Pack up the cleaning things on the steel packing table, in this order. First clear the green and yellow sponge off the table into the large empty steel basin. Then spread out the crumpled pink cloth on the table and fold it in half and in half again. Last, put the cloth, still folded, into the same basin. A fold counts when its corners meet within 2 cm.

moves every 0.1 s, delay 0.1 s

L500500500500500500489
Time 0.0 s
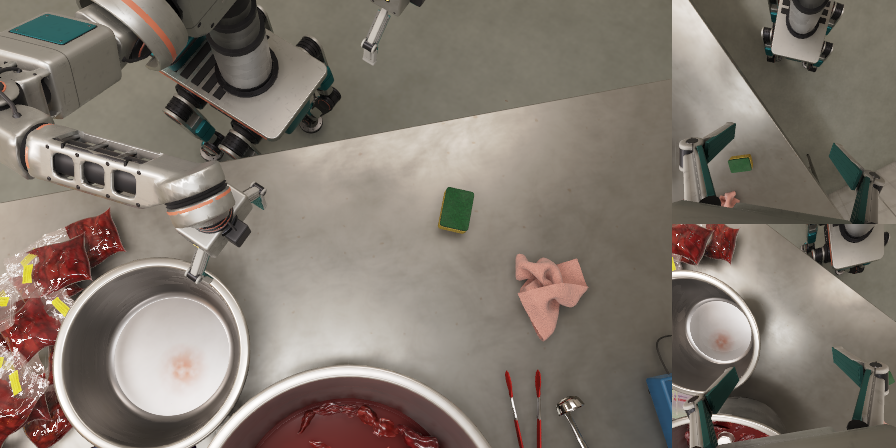C575 R455729298500600500556500583144e378676330 L527728401500600500556500583144e545678481

R488502502500504499500 L506501500497489499500
R468504505501511499500 L516503500493473498478
R447509507501519499500 L525504501489457497500
R433513507500526500500e438527510 L529504501486448497489
R437518503496525499500e440538507 L529504501486449497500
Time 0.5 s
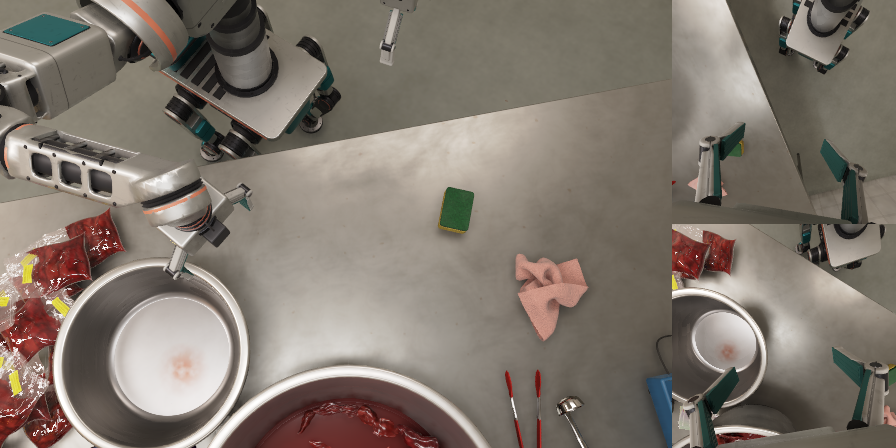C575 R443730300501600500569499573144e365681332 L533729401504600492524507597111e550681486

R453521497491520497500e449547502 L525504500487455499500
R471522491486514495500e460552498 L522503500488462500500
R483522488483509494500e468550498 L519503500489467501488
R498520484480502491500e476548497 L520503501489467501500
R514518482478495488500e481544498 L520502501488467502500
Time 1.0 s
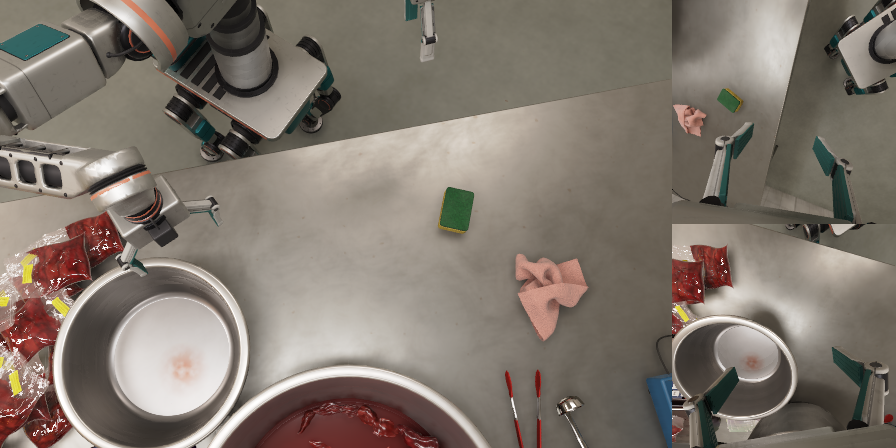C575 R429739297508598482582504557144e348700333 L541730401512597480471523593099e556685493

R527516479476489486500e483536501 L521503500487465502489
R539515477472482485500e484530504 L524504501485460504500
R548514476467476485497e484521508 L528504500481455506489
R550511477463471487500 L530504501478450508500
R549508479460468488500 L532505501476448510488
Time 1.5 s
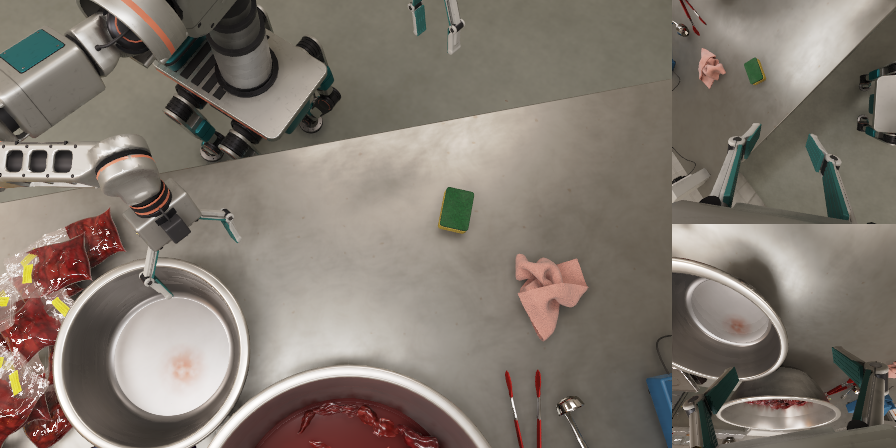C575 R443745288532582453569514571141e342712334 L551732401521593469427536558077e561692500

R543505484458466491500 L533505501474448512500e517534520
R535502489458466493500 L533505501472449513489
R528500496458465495500 L533504501471450515500
R524499501459465496500 L533504501470451516488
R521498507459463497500 L533504501469452518500
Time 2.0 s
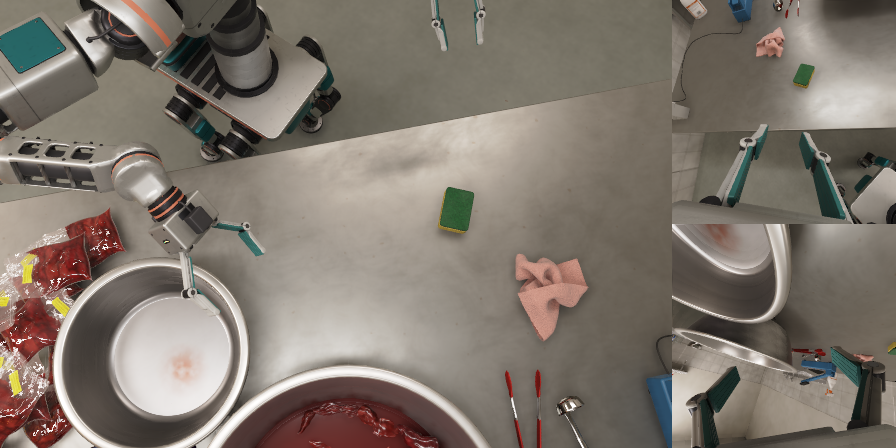C575 R457746283563547438537552577141e334713341 L564733401532583454405528485043e568705507

R519498511459461497497 L532504501469454518500
R521499516461459498500 L525504501475465514500
R524501521462457498500 L516502501485478509500
R532504526466454499500 L506501500493490504500
R540507529469452500500 L502500500
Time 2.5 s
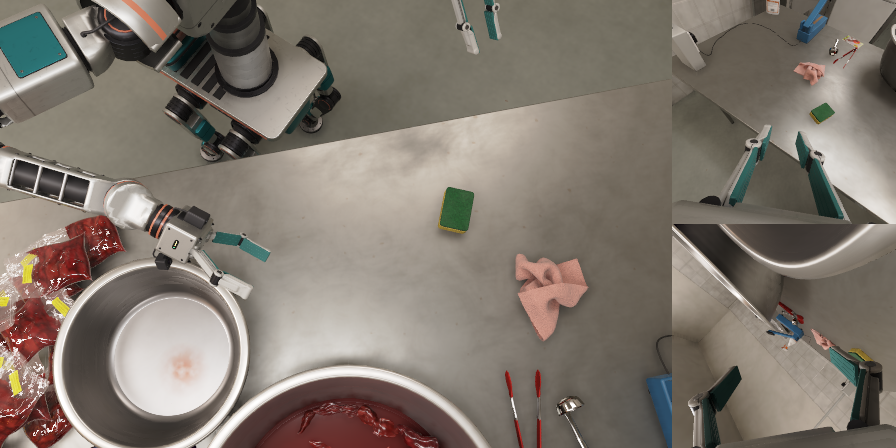C575 R467745289592518464503586551138e330720344 L572735401539575446419500441043e570715512

R550510531472451502500
R557512533474453504500
R562516533475457507500
R563519532474463509497
R566521532470470510500
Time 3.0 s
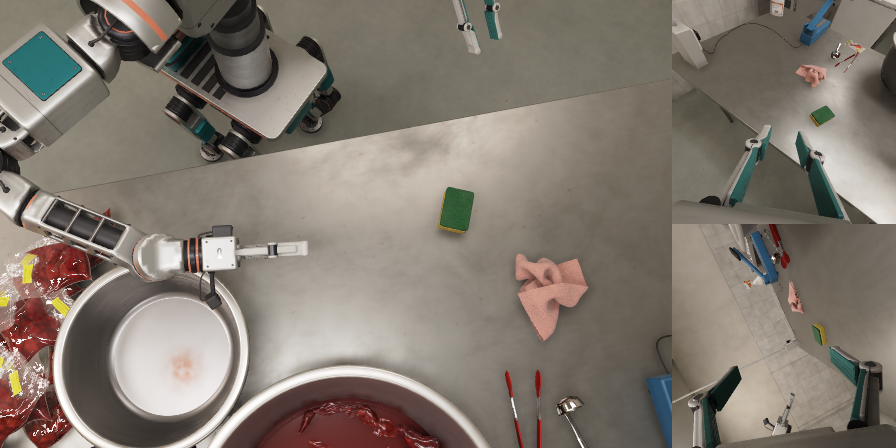C575 R488750301596520518478597510138e350726326 L572735401540574446420500440043e570716512

R568522532466475510497
R570524533461479510497
R571525533457482510500e574508476
R571526532455485511500e577497480
R570526532453487512500
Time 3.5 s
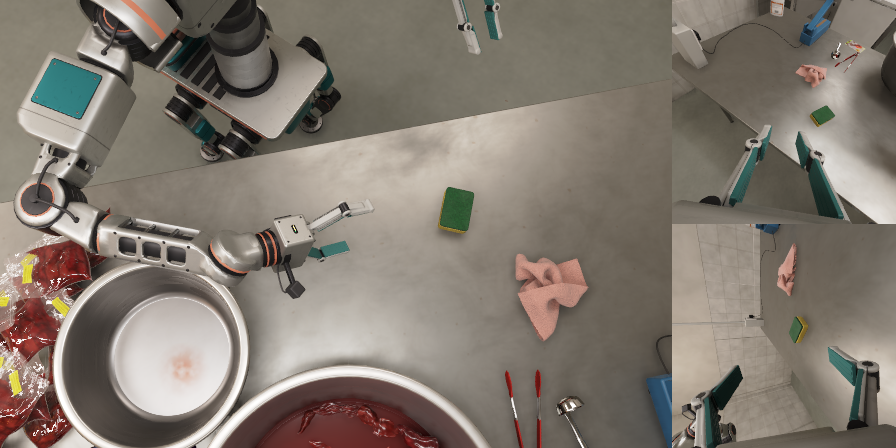C575 R515759314584546529470584455135e379733314 L573735401540574446420500440043e570715512

R569527532452488514500
R568527532452488517500
R566527532454487520500
R563526531457487523500
R558525529463487525500
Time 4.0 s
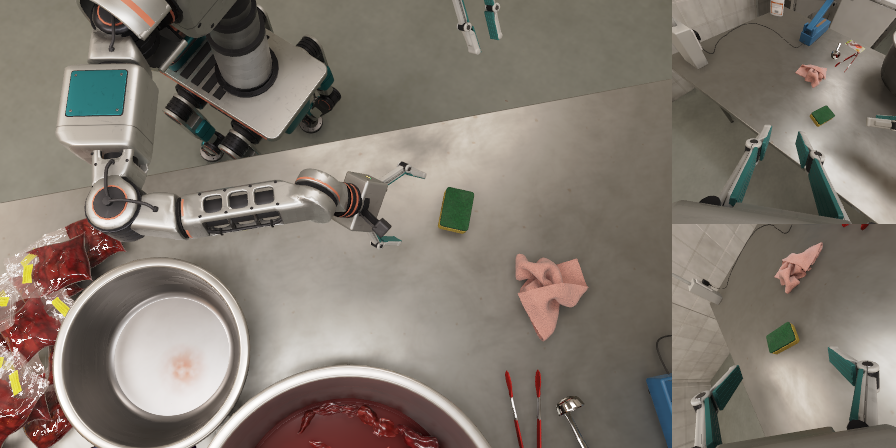C575 R542770326566575506469534411135e415724313 L572735401540574446420500440043e570716512

R552523527469487525500
R537517520478491520500
R521510512
hold
hold
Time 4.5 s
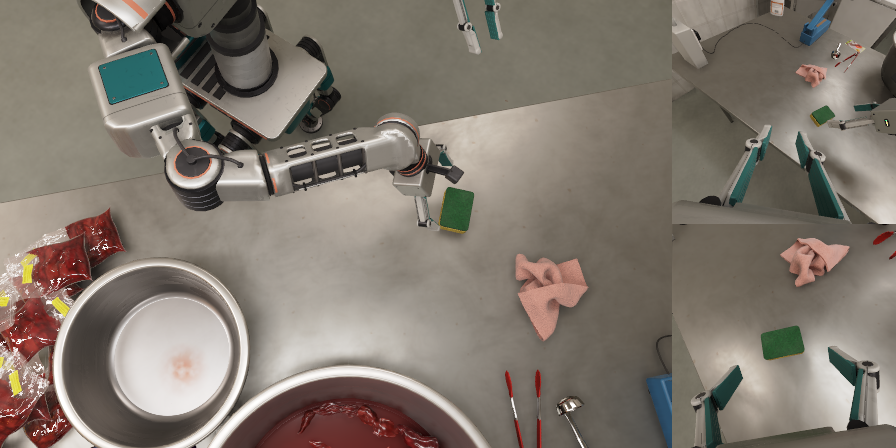C575 R556776333546588489476501403135e443715323 L573735402540574446420500440043e570716512

hold
hold
R510517500500499500495
R519533500500499500494
R525546499
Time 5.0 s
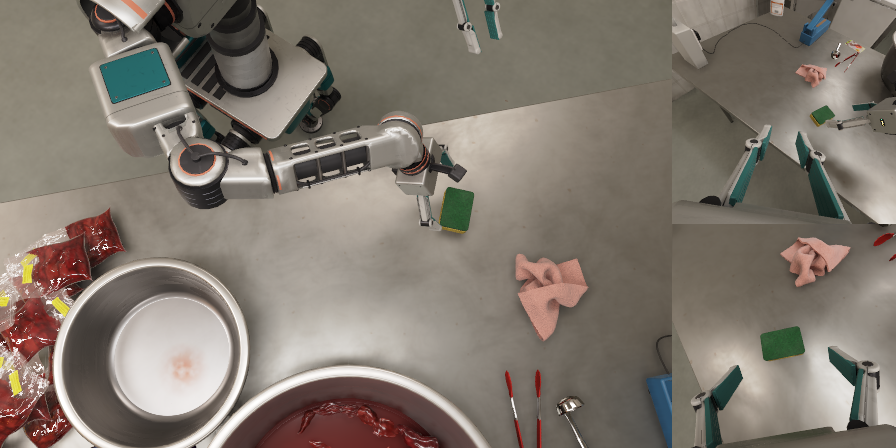C575 R559782333546588490477500403129e446717324 L572735402540574446420500440043e570716512

R527548499
R524544497
R520539497499500499460
R515527497499500499460
R508515498499501500461
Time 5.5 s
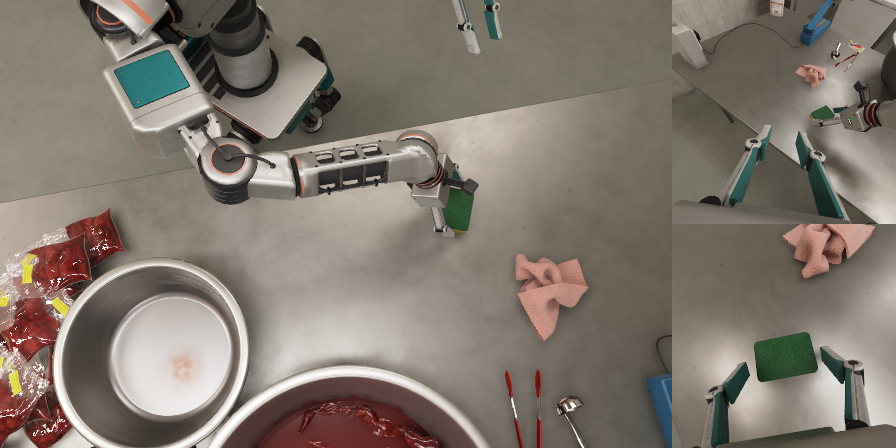C575 R567797332545588489477500403091e454727329 L573735401540574446420500440043e570716512

R503506499500501500500
hold
hold
R500503500500500500500
hold
hold
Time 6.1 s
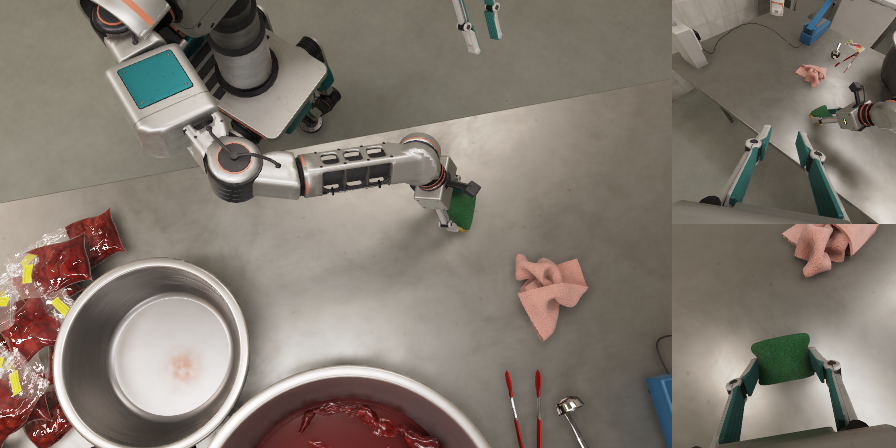C575 R568797332546588489476500403079e455727330 L572735402540574446420500440043e570716512

hold
R487482492
R473462485500501500500
R456449475500503500500
R444447471499506499500e445465471
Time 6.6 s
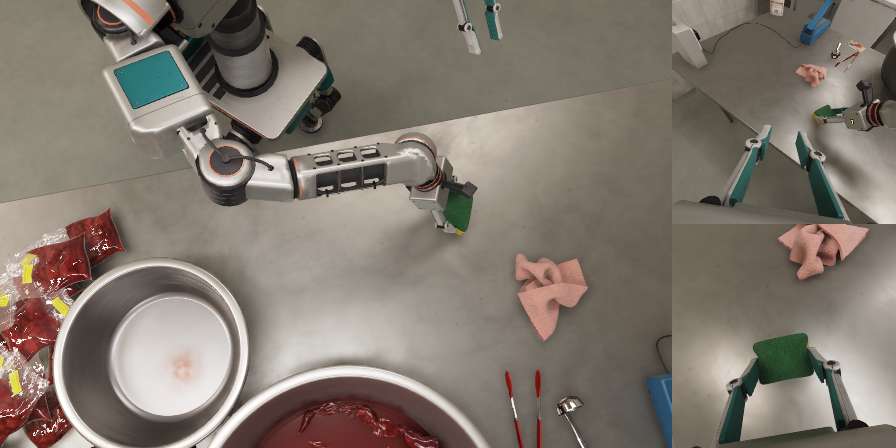C575 R562789329546588488475500403078e448722325 L573735401540574446420500440043e570716512

R435456467499510499500e436469471
R431465464499513499500
R428471462499515499500
R426473461499515499500
R426474461499515499500
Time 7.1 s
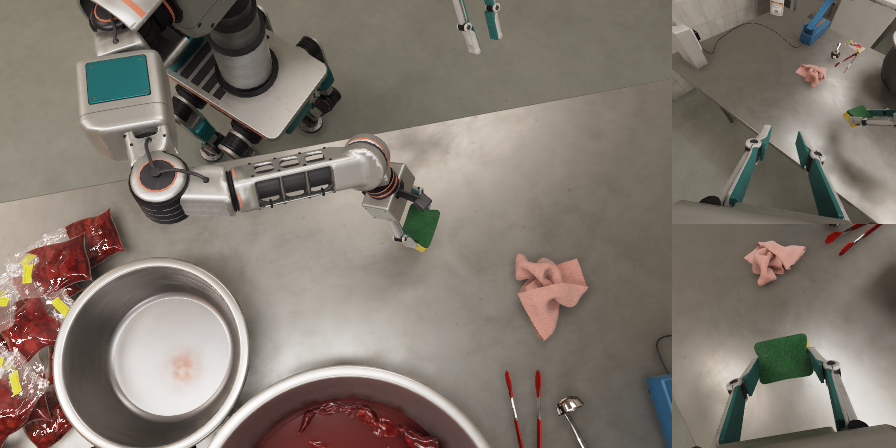C575 R536775315546586479460499408078e423713316 L573735401540574446420500440043e570716512

R426475461499516499500
R426475461498516499500
R426475461498516499500
R426474461498516499500
R426474461499516499500e435501505
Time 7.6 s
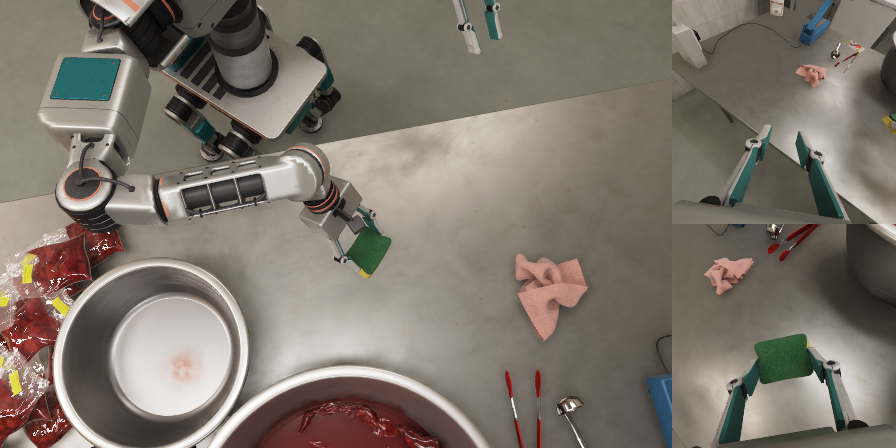C575 R508765300543585468443498418078e396712313 L573735401540574446420500440043e570716512

R425475461499516499500
R425476461499516499500
R424480461498516499500
R424483461498516499500
R423488460498516499500
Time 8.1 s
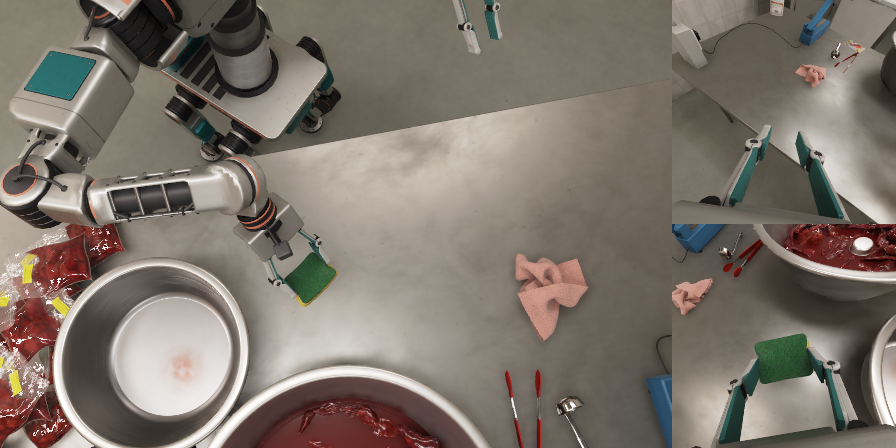C575 R476755284537583457426498433078e372716316 L573735401540574446420500440043e570716512

R423492460498515499500
R423496459498515499500
R423498459498515499500
R422499459499515499500
R422500460499514499500e462528525
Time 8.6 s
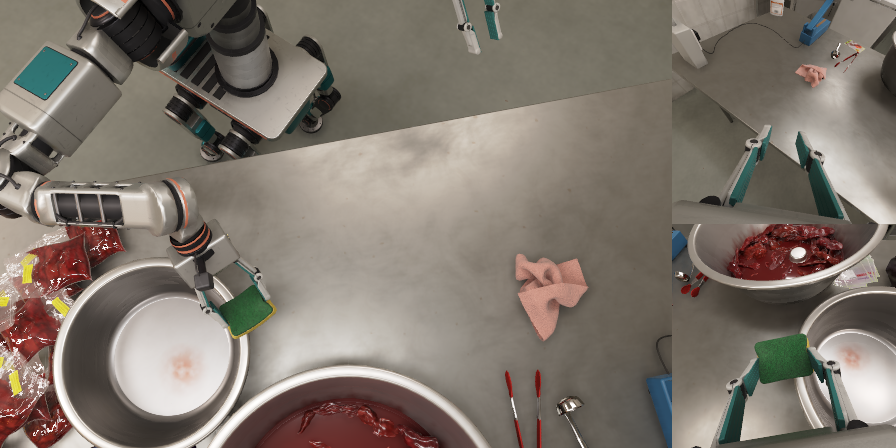C575 R450754270530581450415499447078e352727324 L573735401540574446420500440043e570716512

R422500460498514499500e466529524
R423502460498514499500
R427509459499514499500
R433519457501513500500
R452539459504510501500e491510509
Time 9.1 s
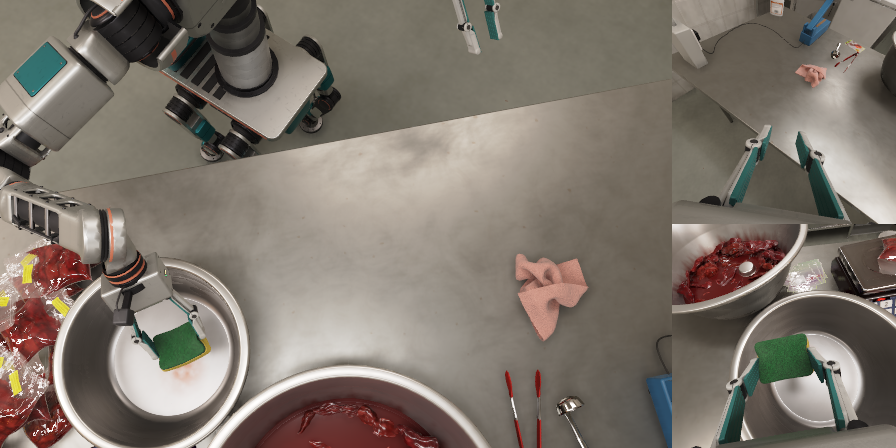C575 R420756255522580444407500463078e341736333 L573735402540574446420500440043e570716512

R472556462507507503500e502504499
R491571467509504504500
R502575470510502504500
R506571475508501503500
R506562480506500502500
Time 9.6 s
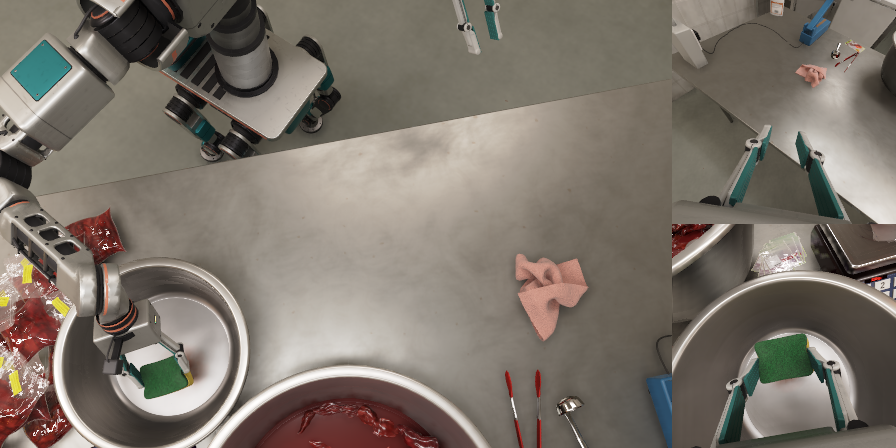C575 R414780241515587453405500469078e344735331 L573735401540574446420500440043e570716512

R506553485
R505545489502500501537
R504530493500500500500
hold
R501507499
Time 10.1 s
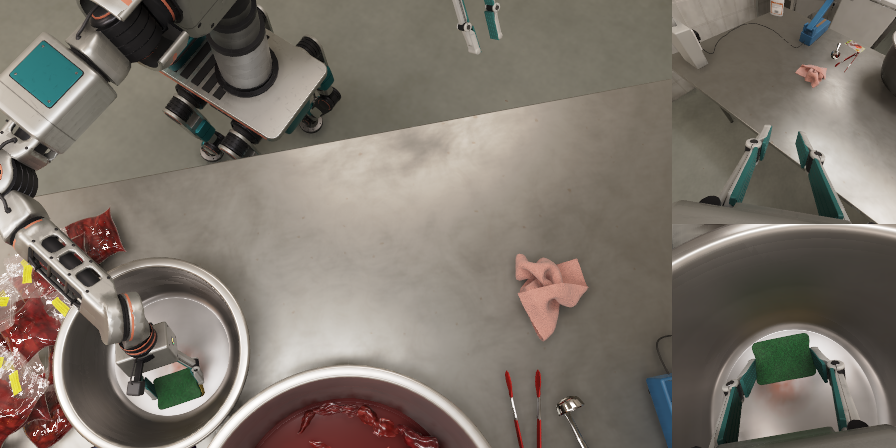C575 R416796237514588456405500469107e348732327 L573735401540574446420500440043e570716512

hold
hold
hold
hold
R497477509
R494454518499500500500
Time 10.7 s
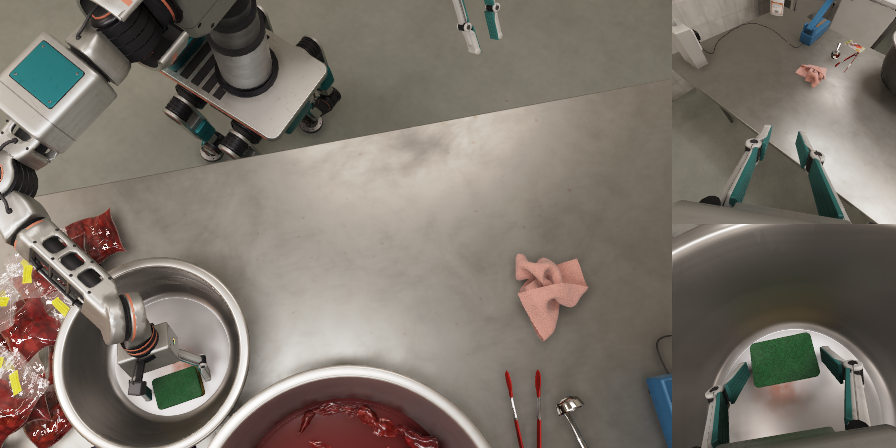C575 R416797237515588455405500469115e348733327 L573735401540574446420500440043e570716512

R492433525496500499500e479513517
R491424527494500498500
R492422526491500497500
R497423525489500496485
R514433526489498496500
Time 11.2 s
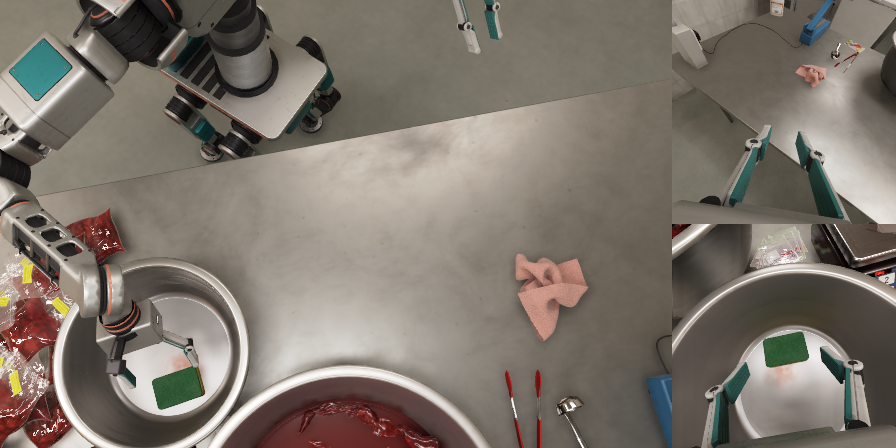C575 R413769247517583448405500469115e340737334 L573735401540574446420500440043e570715512

R535446527490495496468
R556465526493493497500e515490487
R571480525495491497478e523485480
R577489524497491497500
R580493524497490497479
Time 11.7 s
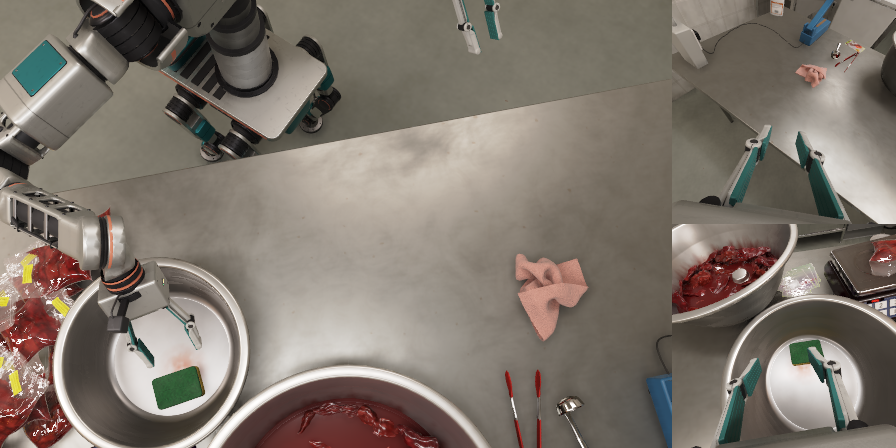C575 R430754256525577441408501462065e345733330 L573735401540574446420500440043e570716512

R580495524497490497500
R581496524497489497480
R581497524498490497500
R581496523498490497484
R581497524498490497500e549473482
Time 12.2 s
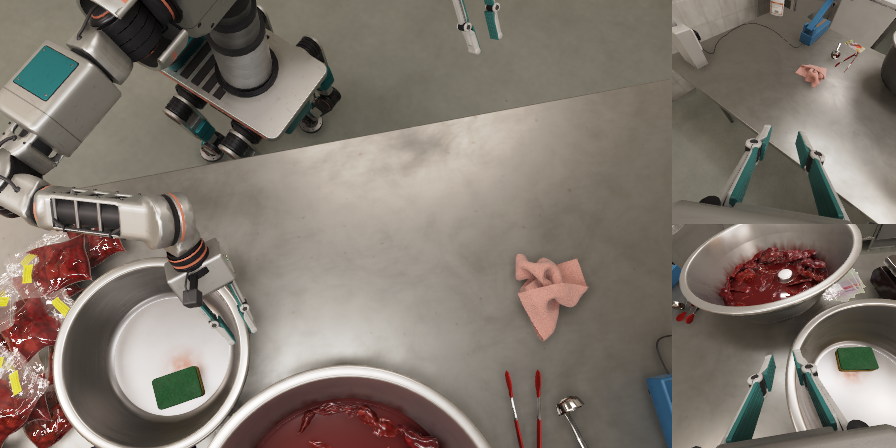C575 R461752264534574442413502450028e360722320 L573735401540574446420500440043e570715512

R581497524497490497495e552474483
R580497524497489497500e553475486
R580498523497490497500e556477488
R580498523497490497500
R581499523497490496500
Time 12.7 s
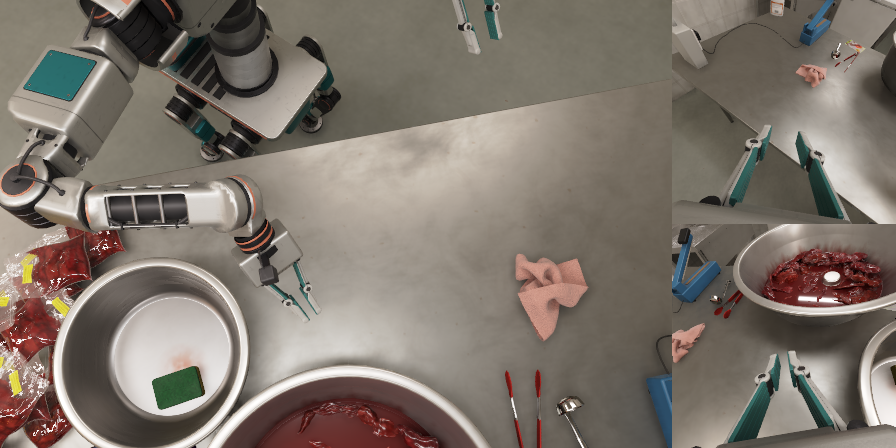C575 R495751274545571445421502438015e382712314 L573735401540574446420500440043e570715512

R581499524497489496500
R581500524497489496500
R581500524497490497500
R580500523497490497500e564495505
R580499523497490497500e565495509
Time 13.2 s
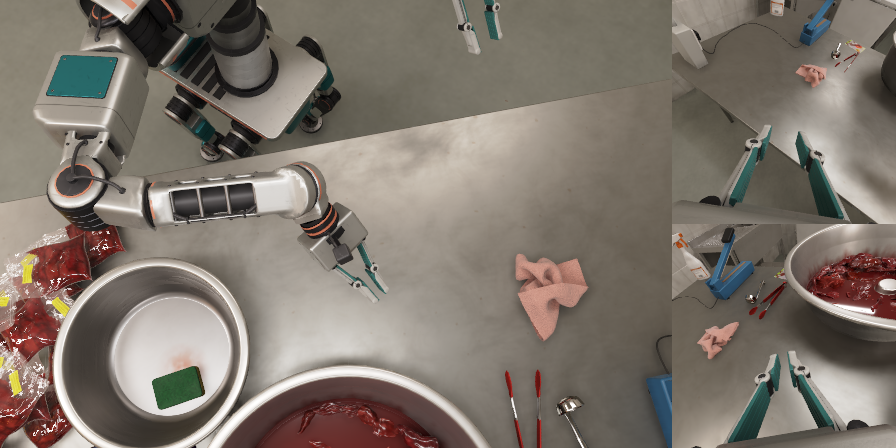C575 R523751282554567449429503429015e407709313 L573735401540574446420500440043e570715512

R580499523497490496500
R581499523497490496500
R581500523497490496500
R581499523497490497500
R580499523496490497500
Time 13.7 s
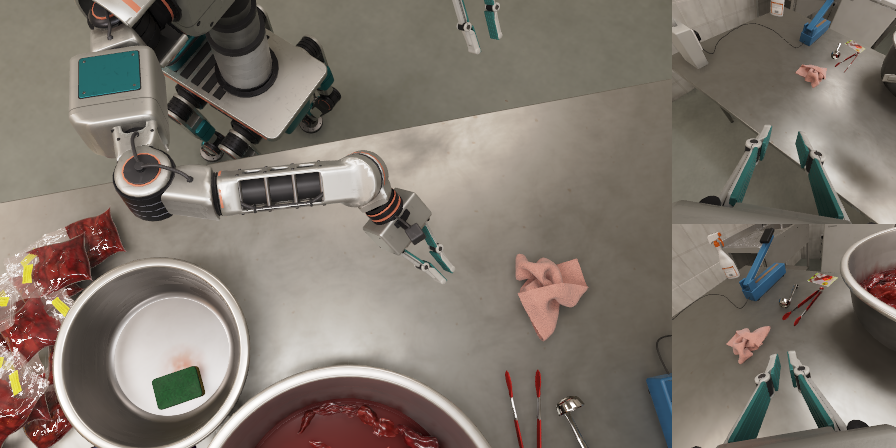C575 R555751290562564454439503421015e432710319 L573735401540574446420500440043e570715512

R580498523496490497500
R580499523496490496500
R578499522497490496500
R574500521497491496500
R556499515497493497500
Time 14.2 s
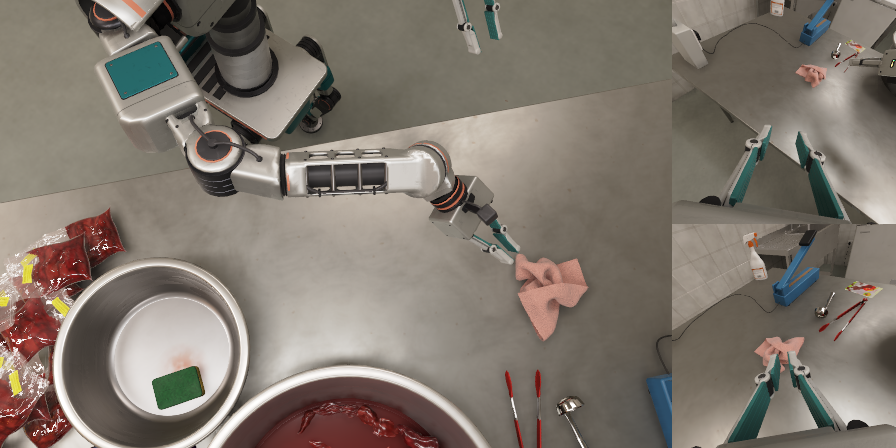C575 R586751299570560461451501413015e459715334 L573735401540574446420500440043e570715512

R533499509
R514499502
hold
hold
hold
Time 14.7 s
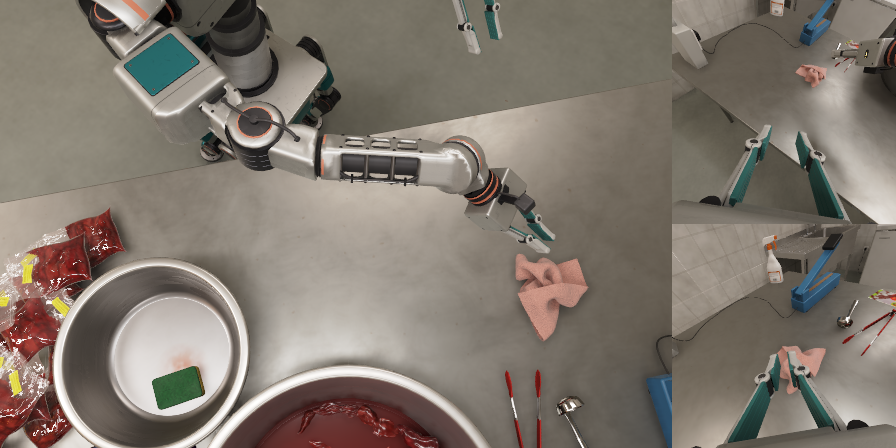C575 R597751302573558463455500411015e467717342 L572735401540574446420500440043e570715512

Re499499498 Le501504498
R500506499 L500505499
R500515499501500501500e500512493 L501514499e504510498
R501527499e500523488 L502525499501500501500e507516499
R501538499e500533483 L502535499e510524499
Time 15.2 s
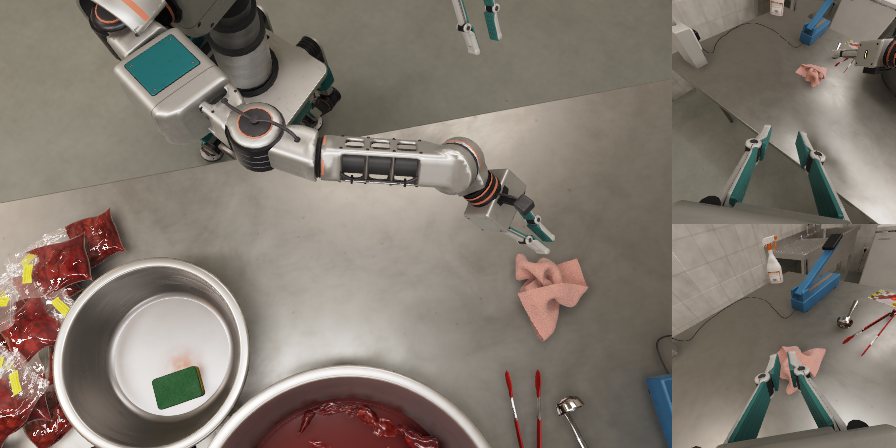C575 R597753302573558463455500411015e467720340 L573737401540574446420500440043e571718512

R502545498501500501500e500537480 L502539498501500501500e511528498
R501541499e500536479 L501537498e512529497
R500535500e500534479 L501533499e513528497
R500531500e500532479 L501530500500500501500e513527496
R500529500e500531479 L501529500e513526496
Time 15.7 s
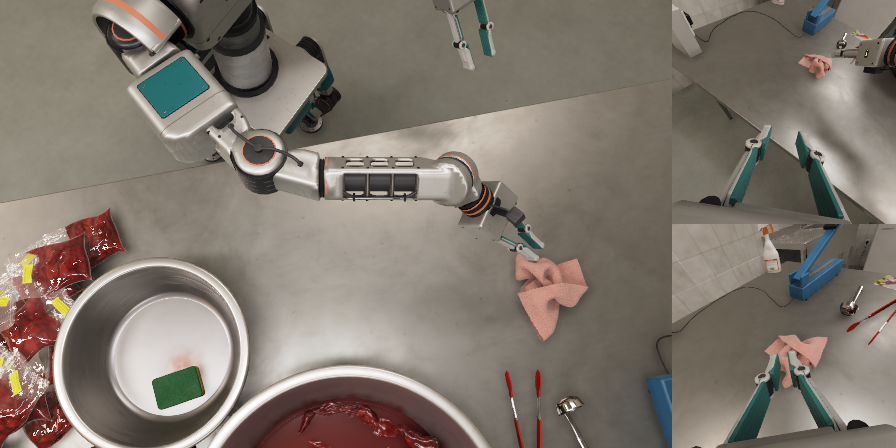C575 R598769302572559464455500411015e466734332 L573751401539575447420500440043e576729511

R501526500e500531479 L500526500e514525495
R500524500e500531478 L500525500e514524494
R500521500e500532478 L499523500e514523494
R499515500e500532477 L499519501500500499500e514520494
R499506501499500499500e500529478 L498511501499500498500e513515494
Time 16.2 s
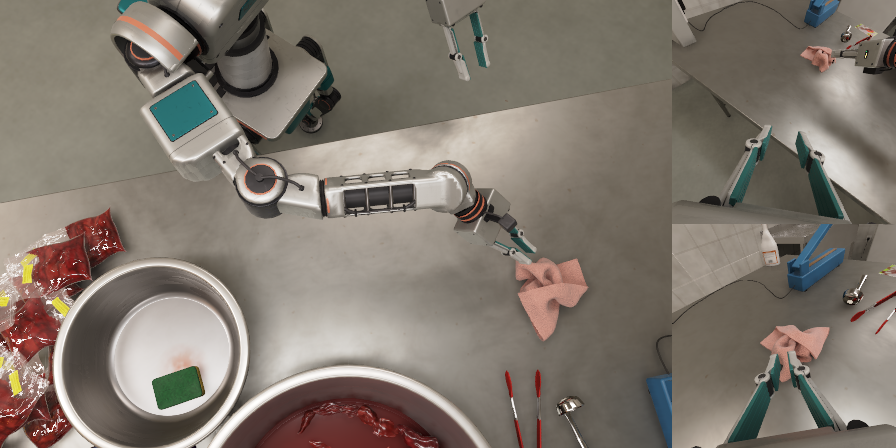C575 R598780302572559464455501411015e466746324 L573762401539576447420499440043e581738509

R499496501499500498500e499520484 L497502502499500498500
R499493501e499511491 L497497501
hold
R499497501
hold
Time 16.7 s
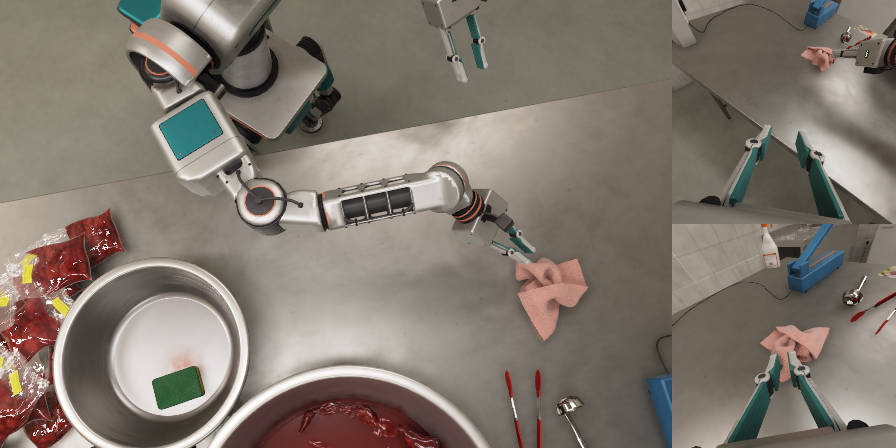C575 R597777302573557463455501411015e466751320 L572761402540574446420500440043e583739508

hold
hold
R517505490498500497500
R534513479497499495500
R544525474496499494500
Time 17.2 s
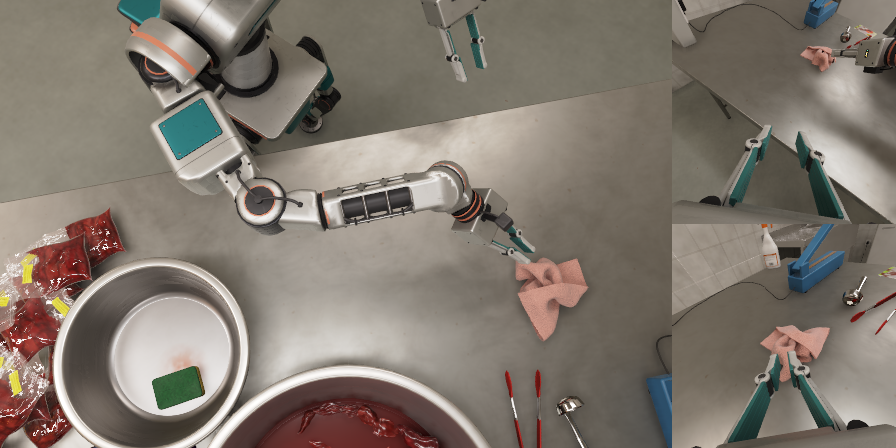C575 R601779300574556463455500411015e469753322 L572762402540574446420500440043e583740508

R541530475496499494500 L502502500
R528529482
R517530488
R510532493499500498500 L500501500
R506532498
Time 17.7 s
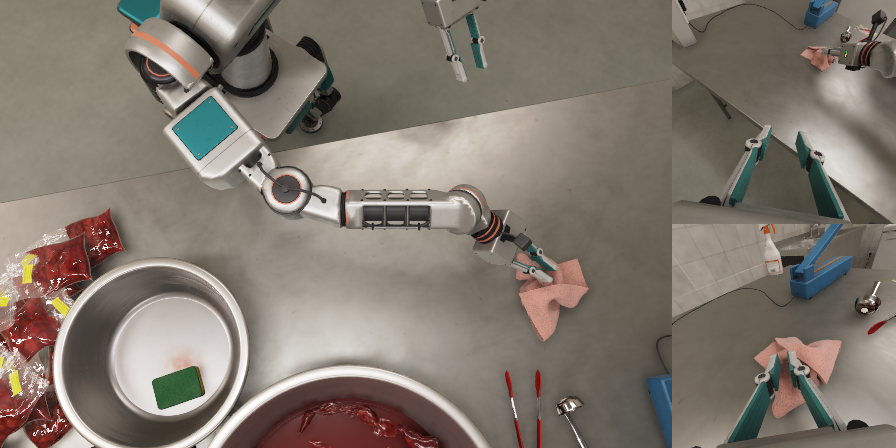C575 R612789293577551462456500410015e478761330 L573762402540574446420500440043e583740508

R499523508500499500500
R493512520500498501500
R487506530501497503500
R483504537501497504500
R480503545502497505500
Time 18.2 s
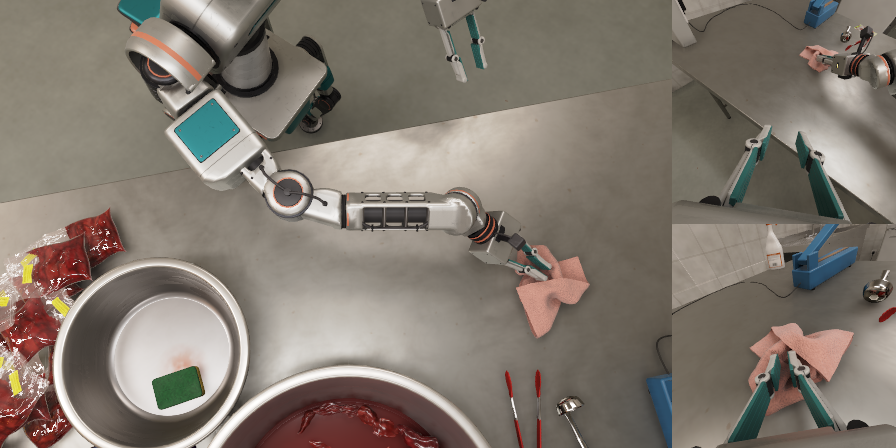C575 R610796299578551464458499409015e475764327 L572762401540574446420500440043e583740508

R478502550502496505500
R477501554502495505500
R476502555502495506500
R476501555502495506500
R476501556503495506500e494487494
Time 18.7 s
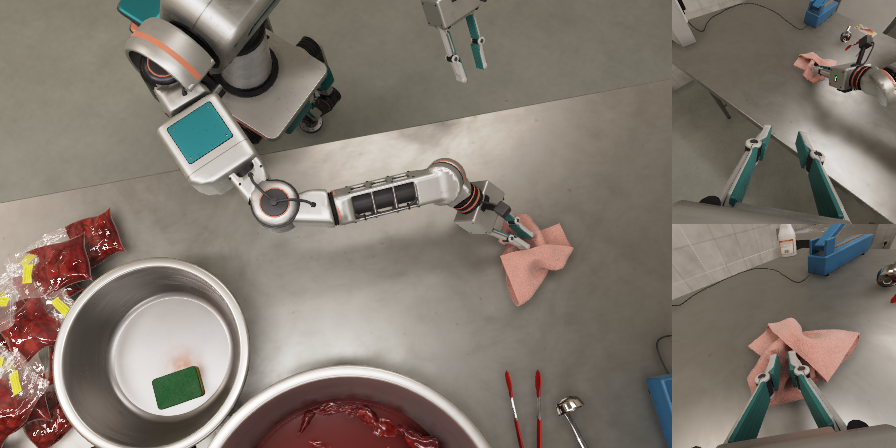C575 R602796318576556469463499407015e469761322 L572762401540574446420500440043e583740508

R475501556503495506500
R475502556503495506500
R476501556502495506500
R476502556502495507500
R476501556502495507500
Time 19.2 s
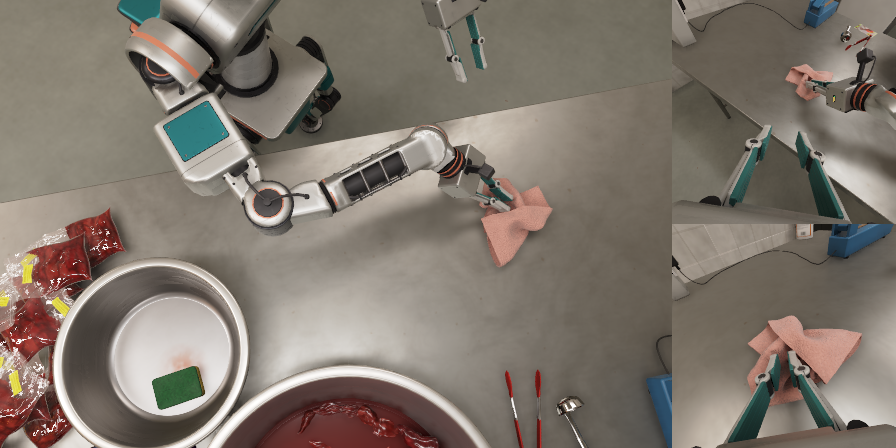C575 R593796340574562475469499405015e468757321 L573762401540574446420500440043e583740508

R476501556502495506500
R477501553502495506500
R479502549502496505500
R481501544502496505500
R483501539502497505500
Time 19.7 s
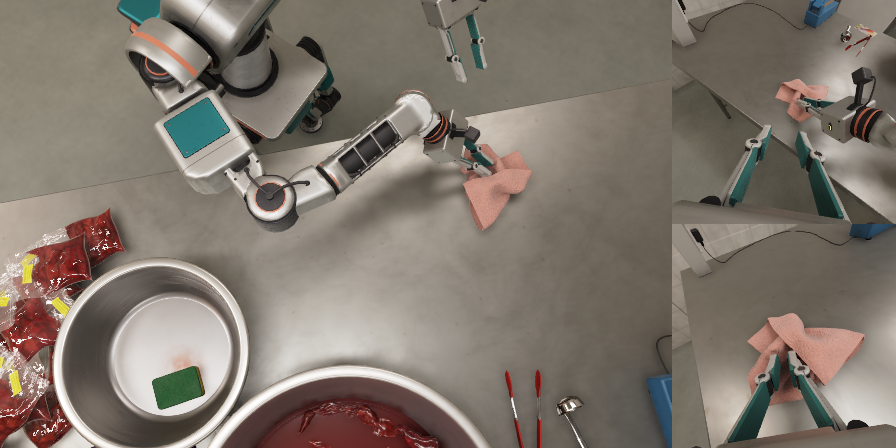C575 R583796362571568481475499403015e470753323 L573762401540574446420500440043e583740508

R488501528
hold
hold
hold
hold
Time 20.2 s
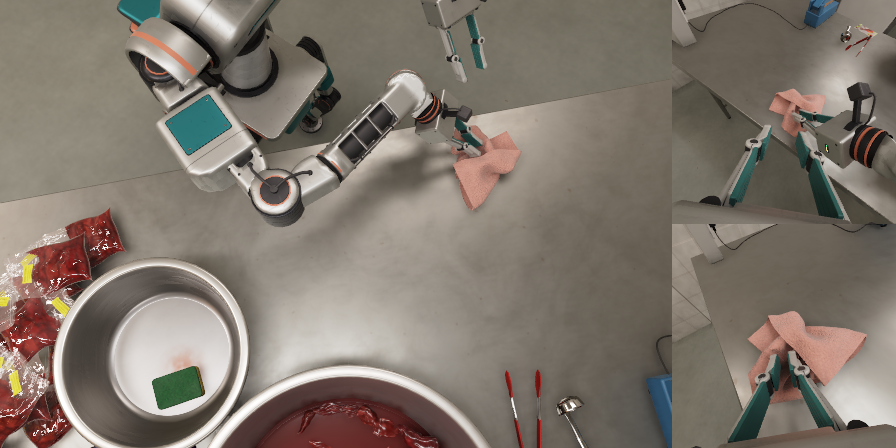C575 R580796369569571483477499403015e472752324 L572762401540574446420500440043e583740508

R492484496501498504503
R482469491502495508506
R467457480503492516500
R455457472503488524507
R445463463503484530500
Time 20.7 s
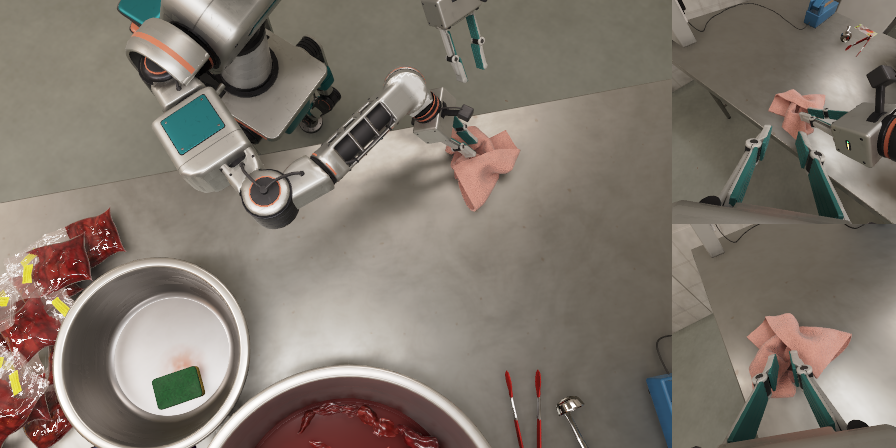C575 R572786365560579489483499401025e466743321 L572762401540574446420500440043e583740508

R439471458503481533503
R435476453502480534500
R432479451501480533503 L502501498
R431482449499480530500 L511508492502497502500
R430484448498481526503 L521517484505493505500
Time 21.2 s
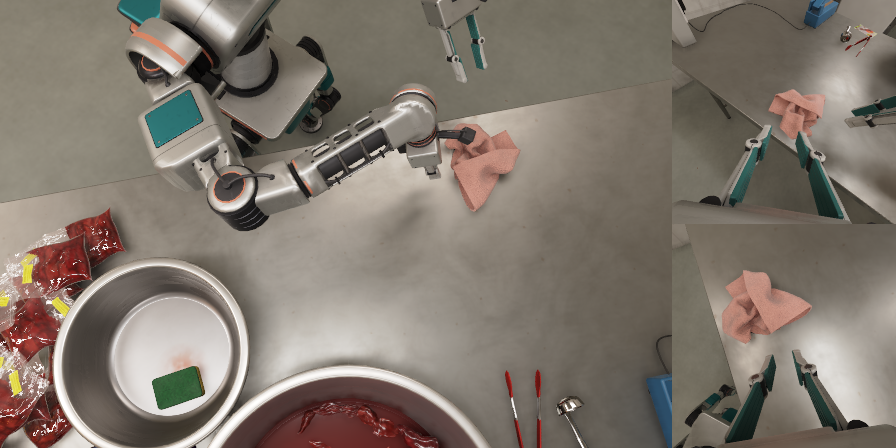C575 R547777347523597501510498400031e455729318 L573762401540575447420500440043e583740507

R430486447497482520500 L530525476507490507500
R430486447498483514504 L534528473508489507497
R430484448499484505500 L535529473507489507500
R430483450502486496503 L535529473507489507500
R431482452506488485500 L535529472507489507500
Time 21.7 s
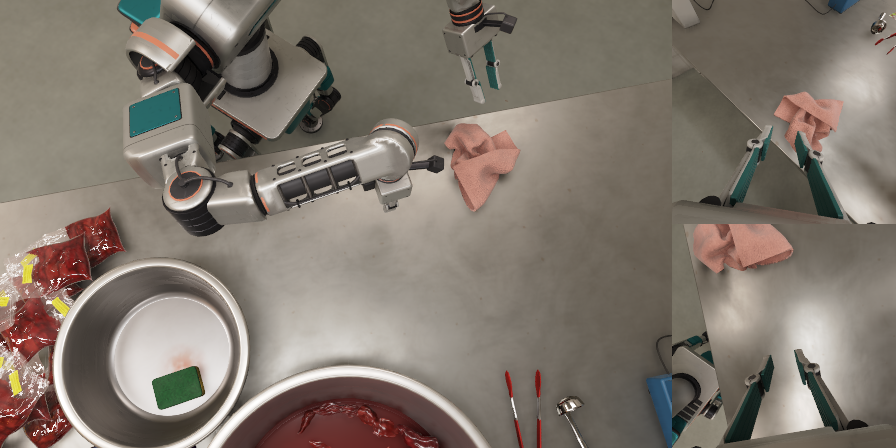C575 R518770326509600503534500406041e434722312 L587774390538584461430499429040e582742495

R434481455510490476503 L535529472507489507500
R440480460513492469500 L535529472507489507500
R448481466515494465503 L534527474507489507500
R459484474516496464500 L525520481505492505500
R469487479517497465504 L515512489
